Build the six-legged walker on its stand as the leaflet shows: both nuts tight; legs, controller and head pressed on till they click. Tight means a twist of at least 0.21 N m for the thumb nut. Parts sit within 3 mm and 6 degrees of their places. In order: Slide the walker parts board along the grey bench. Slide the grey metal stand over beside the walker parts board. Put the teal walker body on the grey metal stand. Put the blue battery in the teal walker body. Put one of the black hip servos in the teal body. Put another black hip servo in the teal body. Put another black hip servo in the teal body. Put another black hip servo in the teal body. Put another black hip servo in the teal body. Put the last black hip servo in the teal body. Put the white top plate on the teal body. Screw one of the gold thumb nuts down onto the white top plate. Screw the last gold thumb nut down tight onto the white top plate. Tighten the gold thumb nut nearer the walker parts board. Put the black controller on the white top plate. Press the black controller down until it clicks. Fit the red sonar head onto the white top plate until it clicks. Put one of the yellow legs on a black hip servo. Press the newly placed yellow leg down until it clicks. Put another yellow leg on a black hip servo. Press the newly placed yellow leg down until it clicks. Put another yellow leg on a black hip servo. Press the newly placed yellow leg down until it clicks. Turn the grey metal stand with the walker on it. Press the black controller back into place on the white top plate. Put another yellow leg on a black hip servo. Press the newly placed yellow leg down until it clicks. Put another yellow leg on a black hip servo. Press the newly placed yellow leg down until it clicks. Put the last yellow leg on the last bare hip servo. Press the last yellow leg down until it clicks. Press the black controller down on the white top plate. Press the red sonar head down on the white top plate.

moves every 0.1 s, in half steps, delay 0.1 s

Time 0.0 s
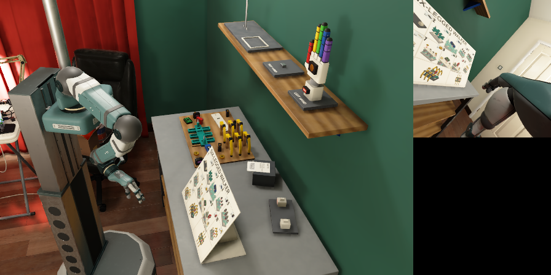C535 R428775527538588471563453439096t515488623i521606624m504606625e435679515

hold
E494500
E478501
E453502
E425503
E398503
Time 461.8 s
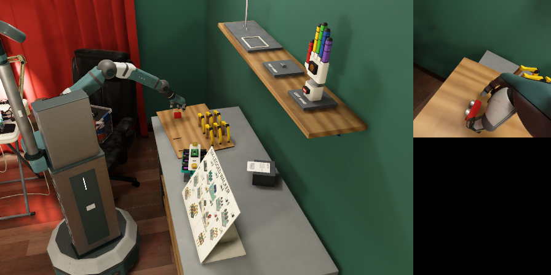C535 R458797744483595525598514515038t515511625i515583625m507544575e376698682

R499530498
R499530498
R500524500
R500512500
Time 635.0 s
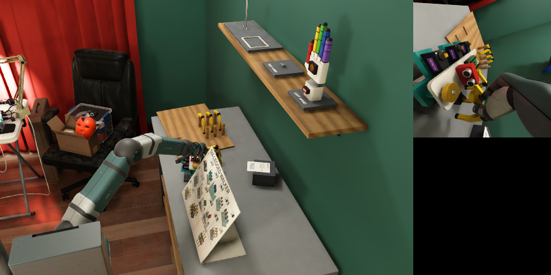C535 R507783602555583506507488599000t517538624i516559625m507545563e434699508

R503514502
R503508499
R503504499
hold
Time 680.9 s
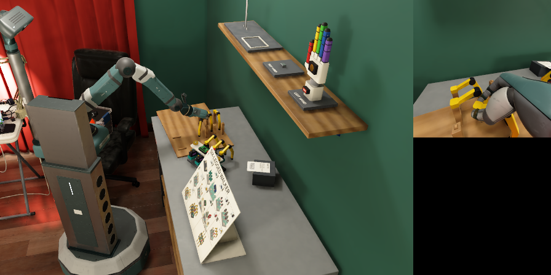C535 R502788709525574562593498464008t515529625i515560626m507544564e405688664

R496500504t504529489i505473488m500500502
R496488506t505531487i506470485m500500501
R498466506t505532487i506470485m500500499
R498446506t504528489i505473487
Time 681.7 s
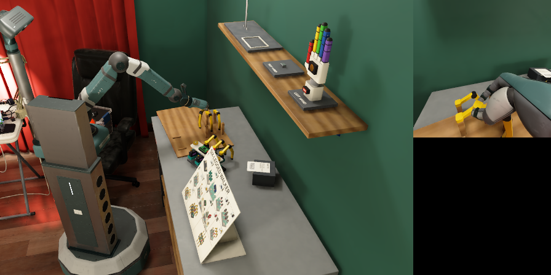C535 R501770710526574563593498464007t516531624i516559626m507545563e397680661

R499428456498506502500t504529488i506471486
R500448424496510502500t504530488
R501472402494512502500t504531487
R503490394494514504500i506470485
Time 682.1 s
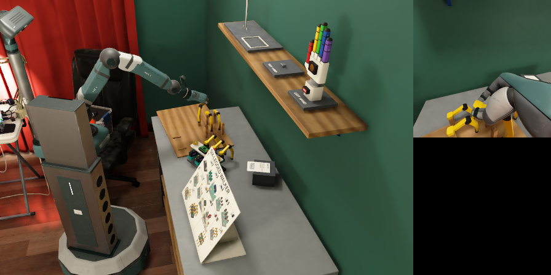C535 R501756698529575560591498459007t516531624i516559626m507545563e389672656

R503500392494514504500
R503500390494516504500
R501500388494516504500
R501500388494516504500
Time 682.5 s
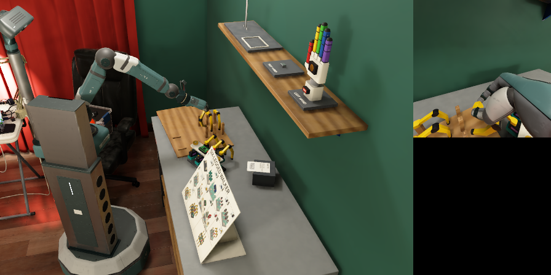C535 R502756675533578553586499449006t516531624i516559626m507545563e386669649

R503500388494516504500
R503500386494516506500
R501500388494516506500
R501500388494516504500
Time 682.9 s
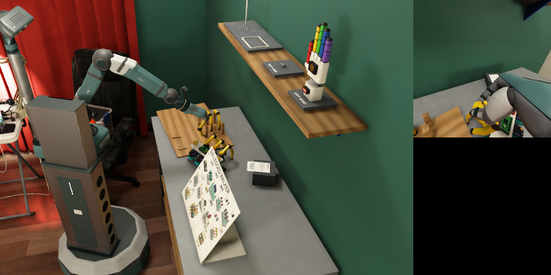C535 R502756652536581546580499440006t516531624i516559626m507545563e385668643

R501500386494516504500
R503500386496516506500
R503500388496516506500
R501504390496514506500
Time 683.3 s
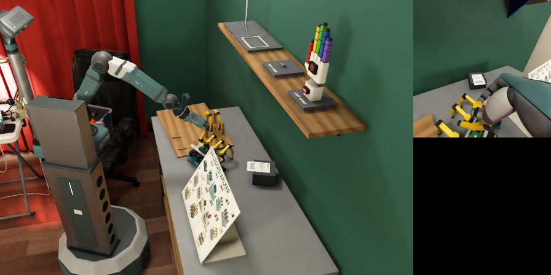C535 R503756628538584539572500431006t516531624i516559626m507545563e385669637

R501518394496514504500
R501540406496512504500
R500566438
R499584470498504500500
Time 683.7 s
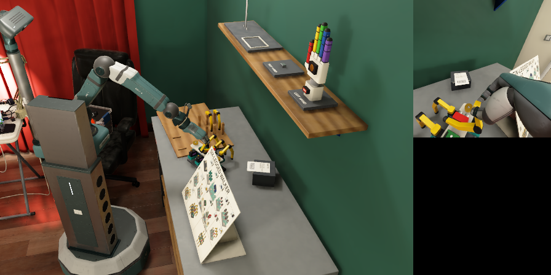C535 R503762608538586534566501424006t519531624i516560626m507545563e389672630

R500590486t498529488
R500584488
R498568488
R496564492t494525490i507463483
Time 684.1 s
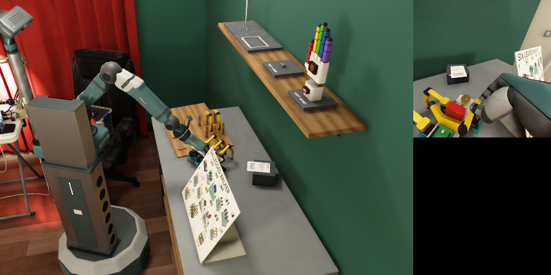C535 R504777606539586533565500424003t526538621i515566627m507545563e396677627

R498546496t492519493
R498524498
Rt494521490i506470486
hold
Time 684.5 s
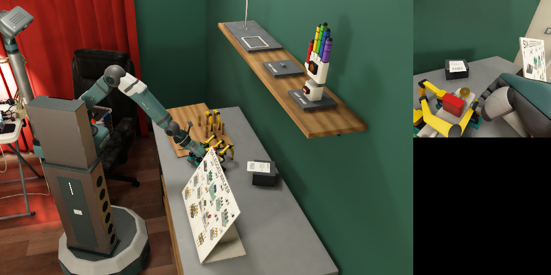C535 R504784606539586533564501423000t527539622i515560626m507545563e400681626

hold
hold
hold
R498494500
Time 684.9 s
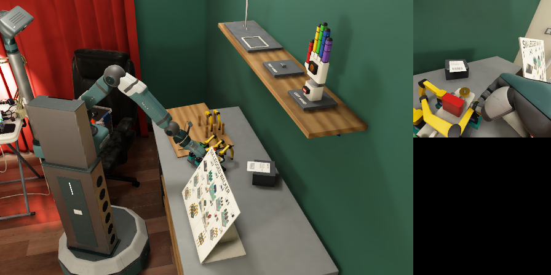C535 R503784606539586533564500424000t527540622i515560626m507545563e400681626

R498484500t495522490i506472487
R498476500
R500472500
R500466500t496524488i505475489
